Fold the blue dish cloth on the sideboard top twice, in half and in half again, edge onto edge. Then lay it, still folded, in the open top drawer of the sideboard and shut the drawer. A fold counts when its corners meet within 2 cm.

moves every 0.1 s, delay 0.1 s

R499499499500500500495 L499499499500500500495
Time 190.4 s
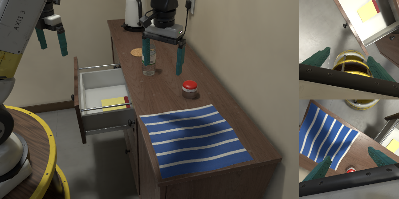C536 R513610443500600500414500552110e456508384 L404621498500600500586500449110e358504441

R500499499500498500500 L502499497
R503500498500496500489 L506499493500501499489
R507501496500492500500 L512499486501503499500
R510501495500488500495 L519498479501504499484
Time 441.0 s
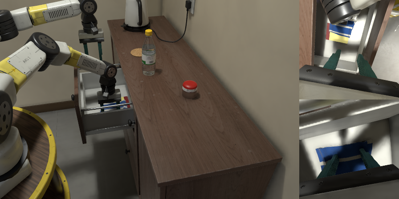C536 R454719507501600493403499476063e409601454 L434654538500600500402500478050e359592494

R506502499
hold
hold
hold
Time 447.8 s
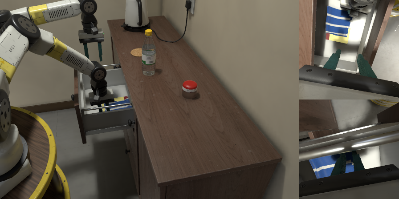C536 R447712499506600503403507476020e394584453 L434654538499600500402500478050e359592494

R498495499
R499497499
hold
hold
R500502498500500500497
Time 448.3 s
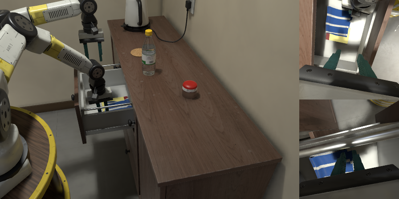C536 R447711499507600503403507477020e393583453 L434654538499600500402500478050e359592494

R500505498
R500510497
R500513496499500500500
R501513497
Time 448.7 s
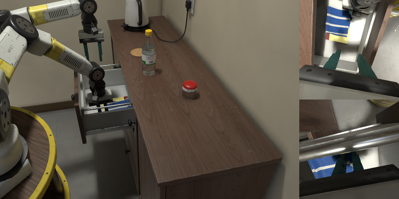C536 R447715498507600502403507476017e393587453 L434654538499600500402500478050e359592494

R501510498
R500507498
R500504499
hold
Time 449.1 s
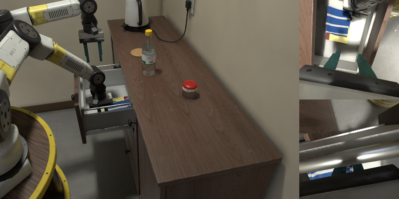C536 R447719498507600501403507476017e394590454 L434654538499600500402500478050e359592494

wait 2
R500500499
R500501499
hold
R500501499
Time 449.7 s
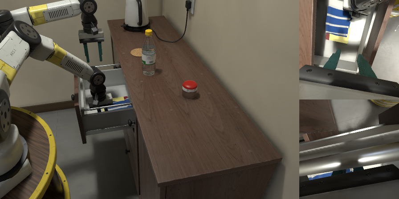C536 R447719498507600502403507476017e394590454 L434654538499600500402500478050e359592494

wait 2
R500501499500500500496
hold
R500501499500500500494
hold
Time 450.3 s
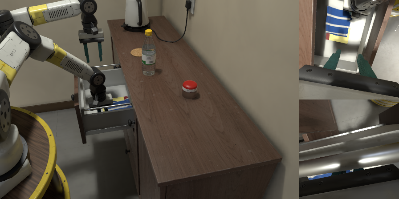C536 R447719498507600502403507477016e394591454 L434654538499600500402500478050e359592494

R500502498
hold
R499502498
R498502498500500501500
R498502498500500501497
R499502498500500501507
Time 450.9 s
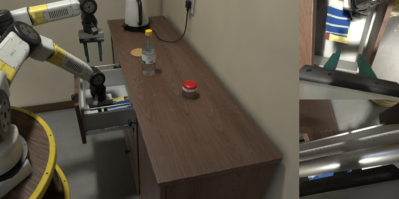C536 R447719498507600502403508477011e394590454 L434654538499600500402500478050e359592494

hold
hold
hold
hold
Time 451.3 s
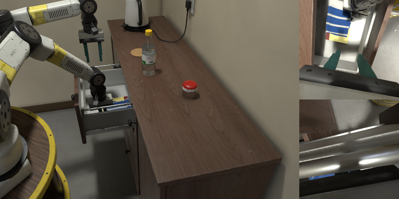C536 R447719498507600502403507477008e394590454 L434654538499600500402500478050e359592494

R499502498
R498502498
R498502498500500500497
R498503498
hold
